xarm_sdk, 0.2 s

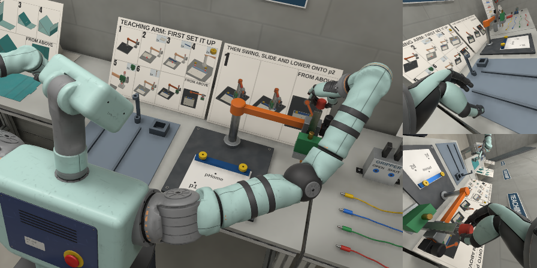R 573 -481 1118, 46 -9 -88, 18 98 0, 19, tips 13 23 104, 18 55 105, 4 54 105. L 466 277 946, -26 -33 -91, -78 62 0, 44, tips 13 -11 104, 18 -68 106, 3 -68 105. Base. Camera -300 -385 1753, 69 20 -70, 33 -94 6
right.set_servo_cartesian([572.8, -480.9, 1118.2, -179.7, 27.9, 169.5])
right.set_gripper_position(197)
right.move_thumb(12.5, 23.3, 104.3)
right.move_index(17.9, 55.0, 105.1)
right.move_middle(3.6, 54.2, 105.1)
left.set_servo_cartesian([466.1, 277.3, 946.4, -179.9, -25.0, -128.6])
left.set_gripper_position(467)
left.move_thumb(12.8, -11.0, 104.3)
left.move_index(18.1, -67.9, 105.5)
left.move_middle(3.0, -68.0, 104.8)
base.move(0.0, 0.0, 0.0)

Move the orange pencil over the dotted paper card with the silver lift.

right.set_servo_cartesian([555.2, -478.1, 1118.4, -179.7, 27.8, 165.1])
right.set_gripper_position(40)
right.move_thumb(14.7, 45.1, 96.7)
right.move_index(16.8, 39.2, 100.2)
right.move_middle(3.7, 46.8, 102.1)
left.set_servo_cartesian([466.3, 277.2, 946.4, -179.9, -25.0, -128.7])
left.set_gripper_position(470)
left.move_thumb(13.0, -10.6, 104.5)
left.move_index(18.1, -68.4, 105.6)
left.move_middle(3.1, -68.9, 105.0)
base.move(0.0, 0.1, 0.0)
